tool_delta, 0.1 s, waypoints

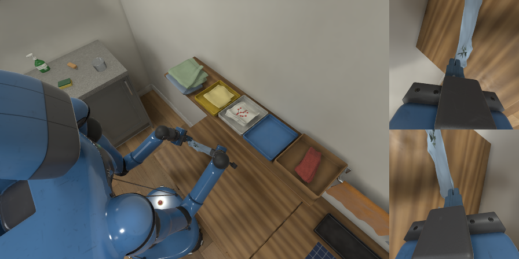R 44 988 477, -2 80 59, 42 -53 73, 2. L -117 987 567, 52 81 28, -43 53 -73, 2. Base. Camera 1138, -7 84 54, 100 9 0

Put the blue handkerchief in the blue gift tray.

R504481488500500500498 L504520489500500500501 B500500500
